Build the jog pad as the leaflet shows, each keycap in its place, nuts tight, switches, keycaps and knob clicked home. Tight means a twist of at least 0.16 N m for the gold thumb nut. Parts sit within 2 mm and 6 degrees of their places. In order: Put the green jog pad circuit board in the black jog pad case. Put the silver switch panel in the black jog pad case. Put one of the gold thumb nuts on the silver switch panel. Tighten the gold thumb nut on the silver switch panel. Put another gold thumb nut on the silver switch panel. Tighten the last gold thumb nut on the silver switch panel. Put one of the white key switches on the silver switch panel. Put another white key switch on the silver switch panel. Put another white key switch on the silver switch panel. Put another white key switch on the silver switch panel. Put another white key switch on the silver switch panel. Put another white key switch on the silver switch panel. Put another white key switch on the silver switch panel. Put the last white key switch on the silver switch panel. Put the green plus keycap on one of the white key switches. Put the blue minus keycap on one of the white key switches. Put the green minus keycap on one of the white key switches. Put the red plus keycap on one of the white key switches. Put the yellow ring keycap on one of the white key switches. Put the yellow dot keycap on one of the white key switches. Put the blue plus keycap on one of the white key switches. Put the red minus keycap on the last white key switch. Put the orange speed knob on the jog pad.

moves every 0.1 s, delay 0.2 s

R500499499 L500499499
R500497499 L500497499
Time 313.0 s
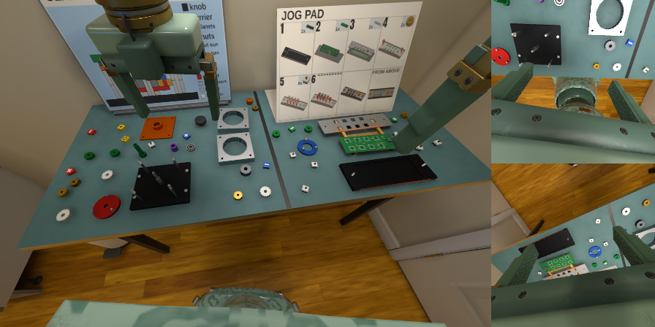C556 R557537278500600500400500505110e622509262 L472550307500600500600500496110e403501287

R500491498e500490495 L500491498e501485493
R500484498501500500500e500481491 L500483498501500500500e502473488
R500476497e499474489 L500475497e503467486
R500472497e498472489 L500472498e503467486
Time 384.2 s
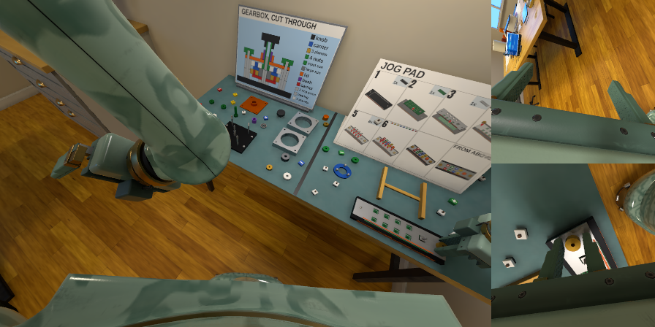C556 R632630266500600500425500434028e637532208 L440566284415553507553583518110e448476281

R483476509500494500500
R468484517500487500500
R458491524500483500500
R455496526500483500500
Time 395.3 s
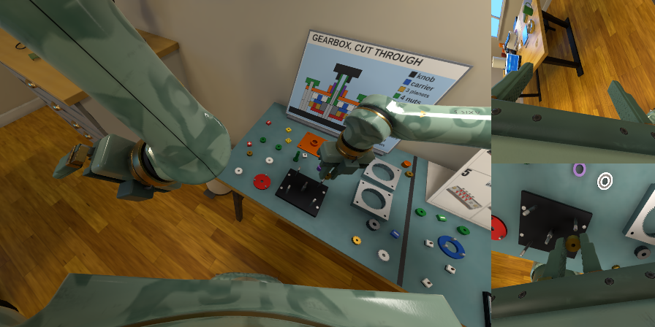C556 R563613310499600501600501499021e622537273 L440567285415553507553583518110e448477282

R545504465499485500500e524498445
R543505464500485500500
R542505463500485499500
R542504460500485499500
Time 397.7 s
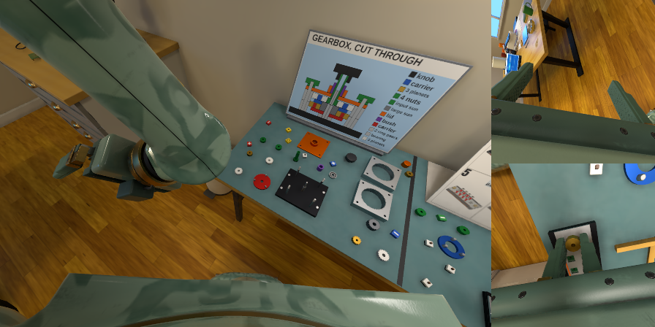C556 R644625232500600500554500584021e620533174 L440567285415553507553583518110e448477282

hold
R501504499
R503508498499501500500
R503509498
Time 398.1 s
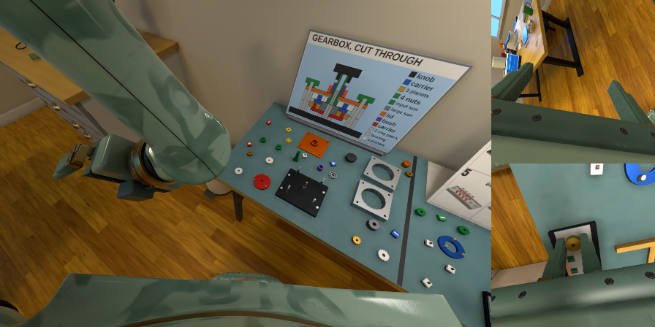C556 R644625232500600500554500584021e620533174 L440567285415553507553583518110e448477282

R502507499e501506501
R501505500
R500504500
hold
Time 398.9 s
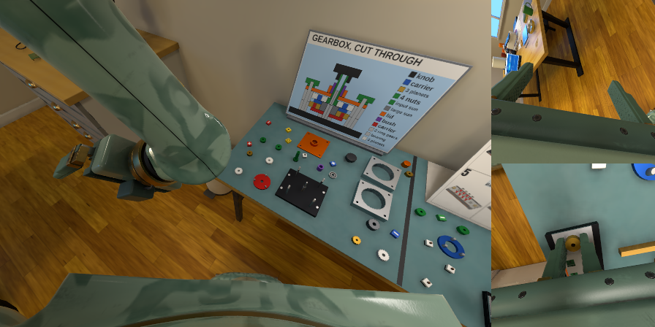C556 R645630232500600499555501584021e621536176 L440567285415553507553583518110e448477282

R501501501500553501500
R501501501500555501500e493520494
R501501501500555500500e491522493
R502501500500554500500
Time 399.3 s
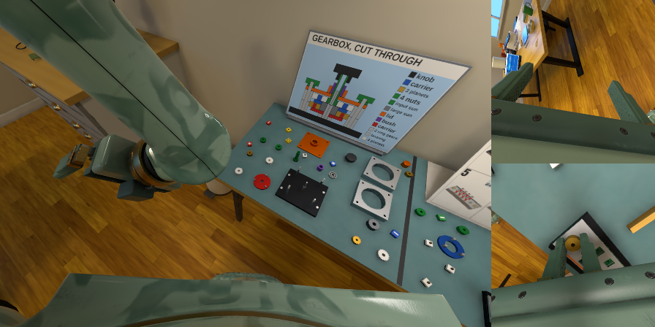C556 R645630232499600499593501537021e620540174 L440567285415553507553583518110e448477282

R502501500500555500500e496510498
R502501500500555501500e500500500
R502501500500555501504e501499501
R502501500500555501500e500500500
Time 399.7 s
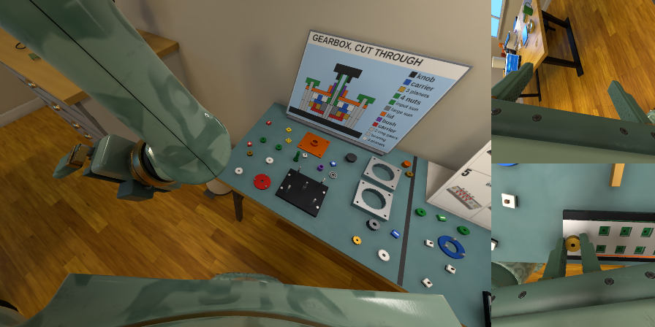C556 R645629232500600500591500459020e617546172 L440567285415553507553583518110e448476282

R502501499500554501500e500499500
R502501499499555501500e500498499
R502501499499555501500
R502501499499551501500e499502499
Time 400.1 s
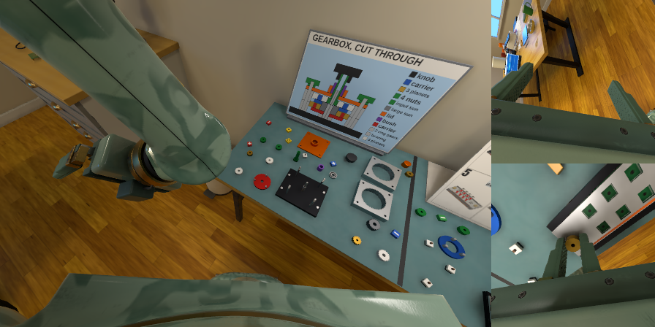C556 R645630231499600501535501406020e617546171 L440567285415553507553583518110e448477282

R502501499500533500500
hold
hold
hold
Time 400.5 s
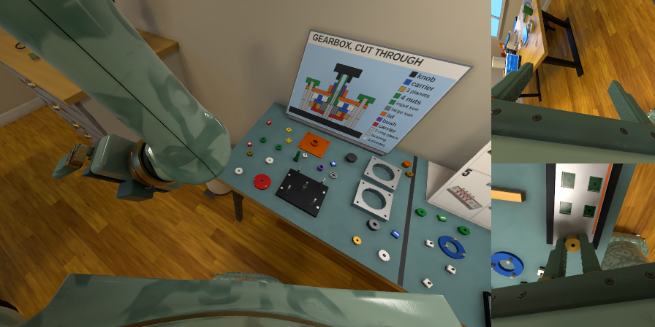C556 R645630231499600501477501403020e616546171 L440567285415553507553583518110e448477282

R502501499500500500510
R502501499500500500508
hold
R500499499500500499500
R499499500500489499500
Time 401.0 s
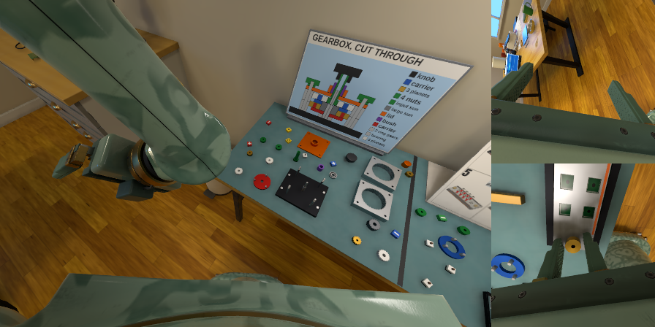C556 R646630231499600501477500403028e616547171 L440567285415553507553583518110e448477282

R500500500500469499500
R500500500500454499500
R500500500500449499500e508483507
R499499500500449499500
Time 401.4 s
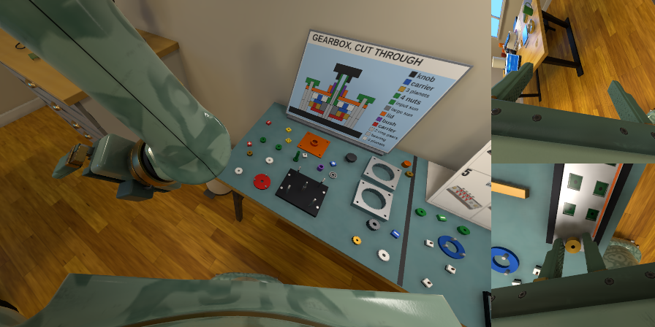C556 R646630231500600500497500400028e617544172 L440567285415553507553583518110e448477282

R499499501501449499500e507486508
R499500500501448499500
R500500500500448499500e507487509
R500499500500449499500
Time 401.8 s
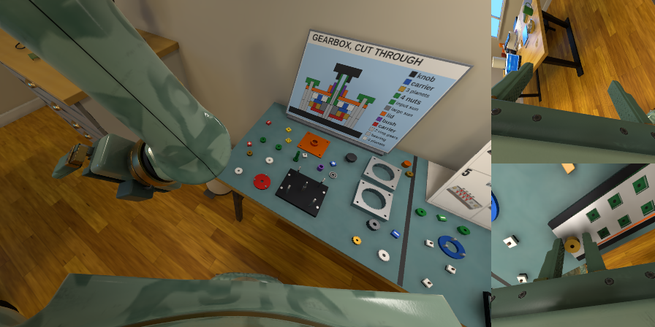C556 R645630231500600500566500425028e621537175 L440567285415553507553583518110e448476282

R500499500500449499500e505489508
R499500499500449499500
R499500500501449500500e504489507
R500499500501448500500
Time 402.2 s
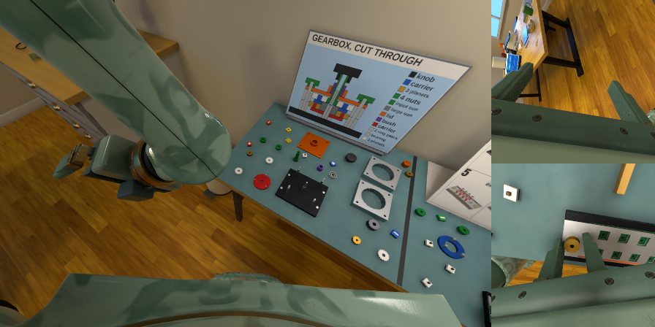C556 R645630232500600500600500491028e623531178 L440567285415553507553583518110e448477282

R500499499500448499500e504490508
R500500499500448499500
R500500500500448499500e504492508
R500500500500449499500
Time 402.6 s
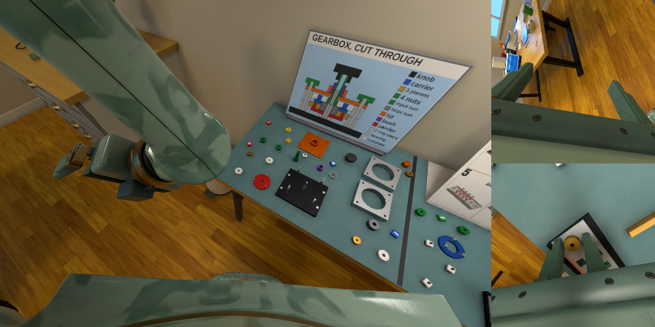C556 R645630231500600500579500561028e625526182 L440567285415553507553583518110e448477282

R500499500501449499500
R500499500501449500500e502493506
R500500499500449499500
R500500499500448499500
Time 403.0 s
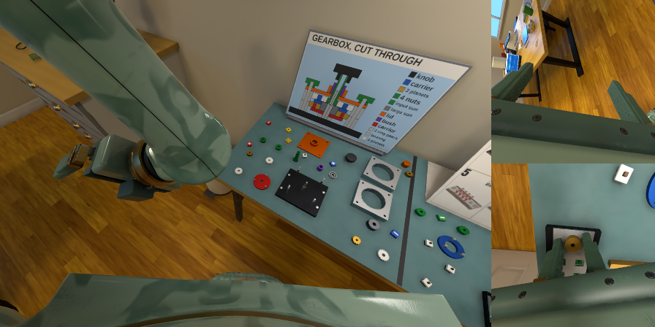C556 R645630232500600500515500599028e627522186 L440567285415553507553583518110e448477282

R499500500500448499500e502494506
R500499500500460499500
R500499500500480500500
hold
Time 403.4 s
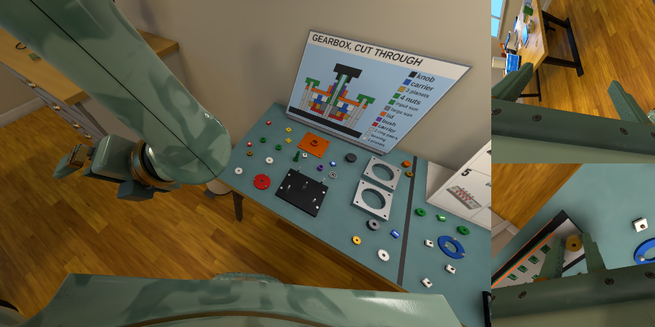C556 R645630231500600500443500582028e628519188 L440567285415553507553583518110e448477282

R500500500500500500500
hold
hold
hold
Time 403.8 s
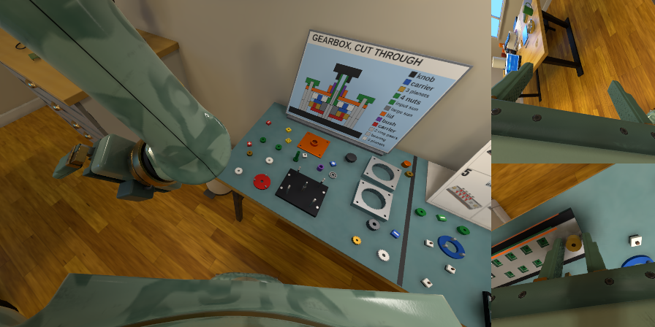C556 R645630231500600500429500571028e628519189 L440567285415553507553583518110e448477282

R500500500500500500493
hold
R500499499500500500493
hold
R500499499500504500500
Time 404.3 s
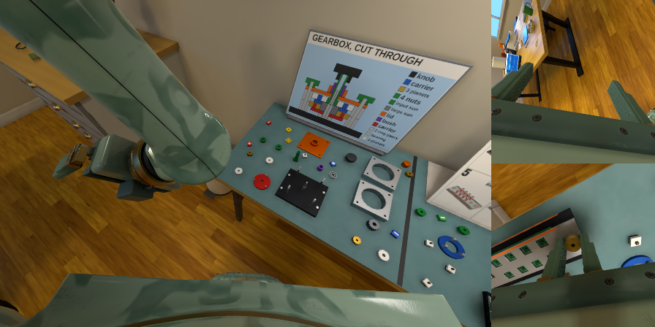C556 R645630232500600500429500571021e628519189 L440567285415553507553583518110e448477282

R500499499500522500500
R500499499500541500500e498505494
R500499499500551501500
R500499499500553501500e497508492
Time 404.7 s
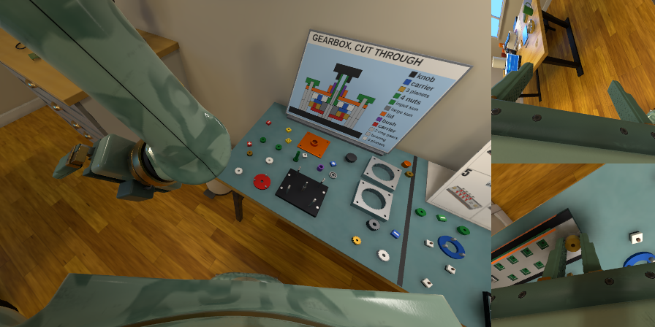C556 R645630232500600500439500579021e628519189 L440567285415553507553583518110e448477282

R500499499500553501500
R500499499500553501500e496509491
R500500499500553501500
R500500500500553501500e496511490
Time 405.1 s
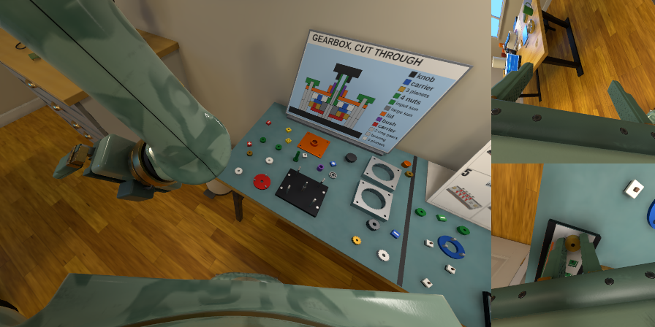C556 R645630231500600500511500599020e627522186 L440567285415553507553583518110e448477282

R500499500500553501500
R500499500500553501500e496511492
R500499500500552501500
R500499500500553501500e495513491
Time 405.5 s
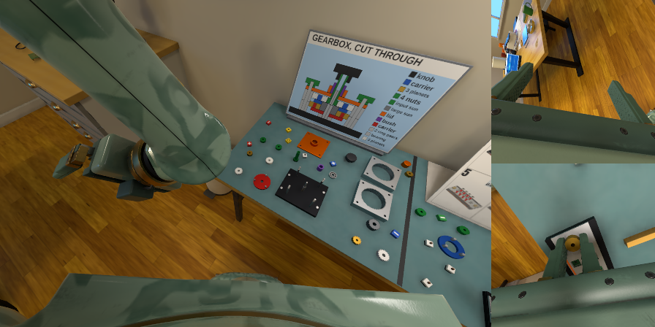C556 R645630231500600500578500563020e625526182 L440567285415553507553583518110e448477282

R500499500500553501500
R500499500500554501500e495514492
R501499500500553501500
R501499500500554501500e493516491
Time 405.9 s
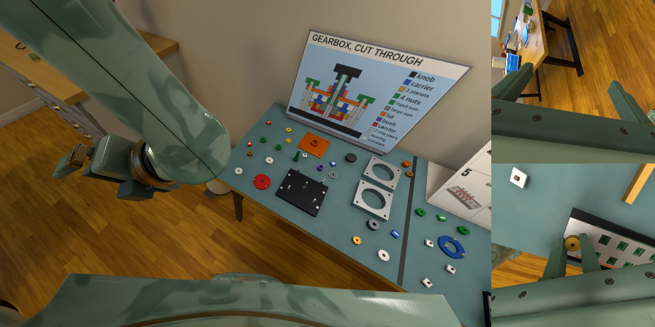C556 R645630231500600500600500491020e623531178 L440567285415553507553583518110e448477282

R501499500500553501500
R501499500500553501500e492518491
R501499500500553501500
R501499499500553501500
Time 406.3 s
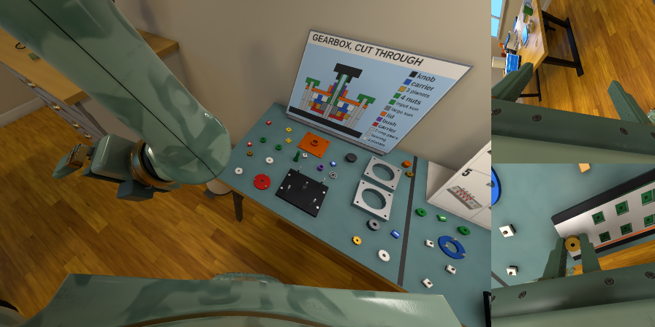C556 R645630231500600500565500424020e621537175 L440567284415553507553583518110e448476282

R501499499500553501500e491517492
R501499499500553501500
R501499499500553501500e495509496
R501499499500553501500e499500499
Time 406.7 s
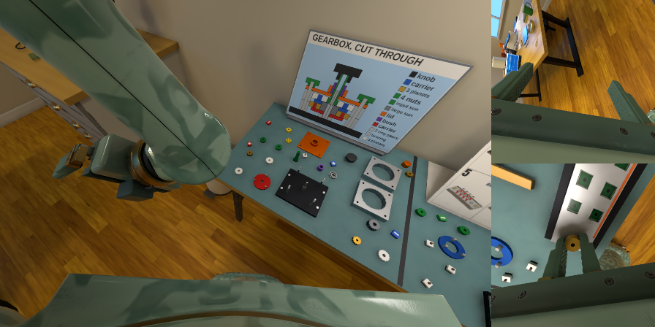C556 R645630231500600500492500400020e618544172 L440567285415553507553583518110e448477282

R501499499499554501500e501497500
R501499498499553501500e501498501
R500499498499553501500e500500500
R500499498499553501500
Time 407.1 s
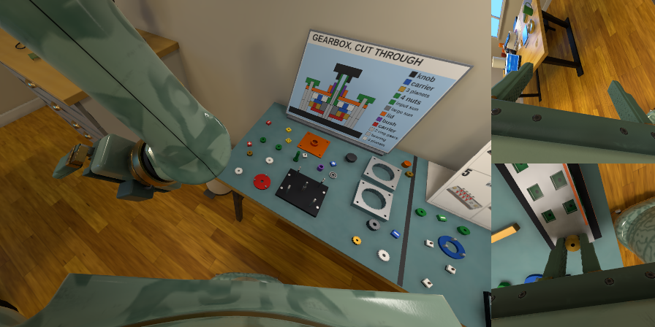C556 R645630232500600501425500434020e616546171 L440567285415553507553583518110e448477282

R500499499499553501500
R500499499500549501500
R500499499500531501500
hold
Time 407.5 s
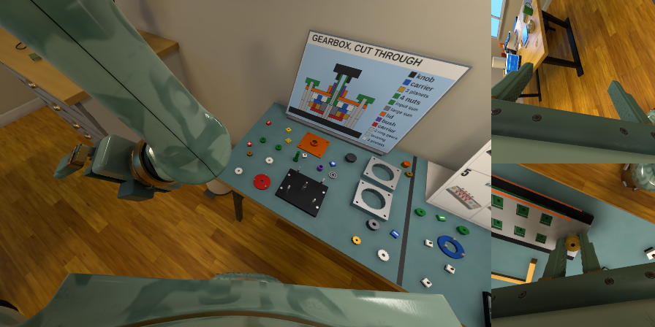C556 R645630232501600500400501507020e615549171 L440567285415553507553583518110e448477282

hold
hold
R500499499500500500510
R500499499500500500508
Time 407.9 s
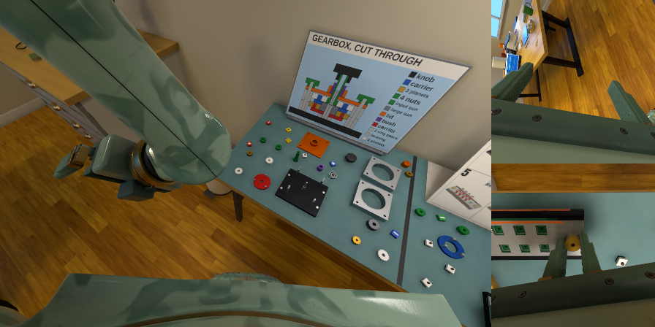C556 R645630232501600500406500534020e614552170 L440567285415553507553583518110e448477282

hold
hold
R500500500500488500500
R500500500500467500500e506488503
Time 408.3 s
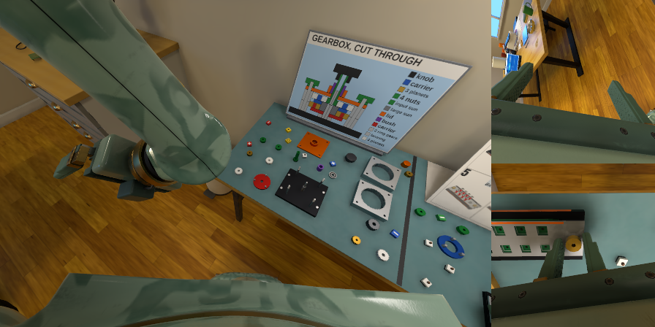C556 R645630231501600500406500534028e614552170 L440567285415553507553583518110e448477282

R500499500500452499500
R500499500501447499500e508482505
R499499500501446499500
R499500500500446499500e508482506
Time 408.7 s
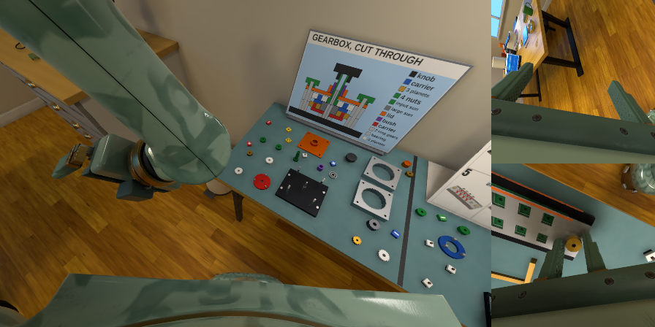C556 R645630231500600500401500484028e616547171 L440567284415553507553583518110e448477282

R500499500500446499500
R500499500500446499500e507484507
R500500500500446499500
R500500500501446499500
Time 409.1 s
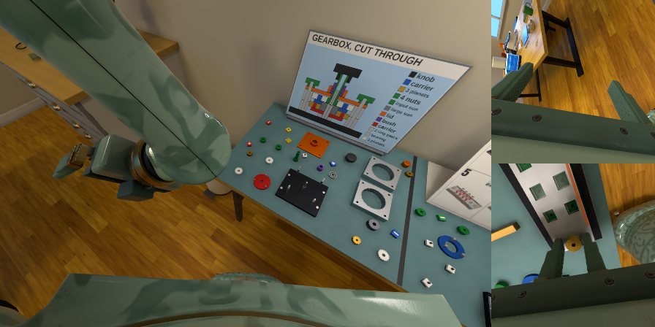C556 R645630231500600500442500419028e620539174 L440567285415553507553583518110e448477282

R500499500501446499500e505486507
R500499500501447499500
R499499500500447499500e505488508
R500499499500446499500
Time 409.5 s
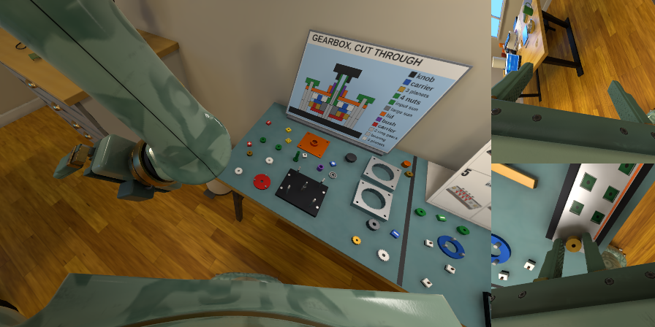C556 R645630232500600501517501401028e622533177 L440567285415553507553583518110e448477282

R500499500500446499500
R500500499500446499500e504490508
R500500500501447499500
R500500500501446499500
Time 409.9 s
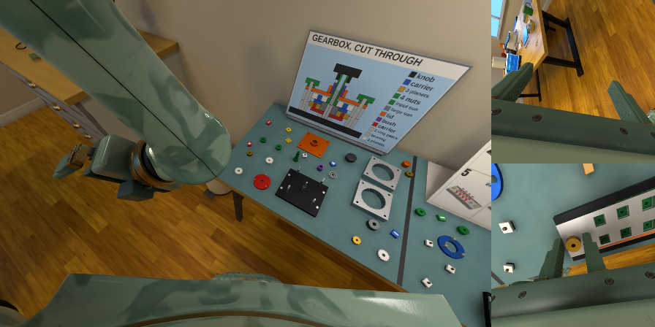C556 R645630231500600500582500442028e625527181 L440567285415553507553583518110e448477282

R500499500500446499500e503491507
R500499500500446499500
R500499500500446499500
R500500499500446499500e503493507
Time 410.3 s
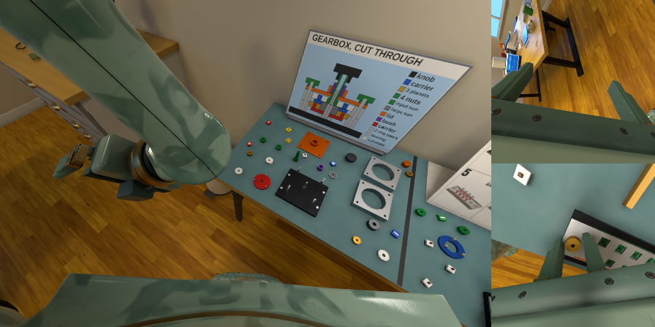C556 R645630232500600500599500517028e626523184 L440567285415553507553583518110e448477282

R500500500500447500500
R500500500500447500500
R500499500501446499500e501494506
R499499500501446499500
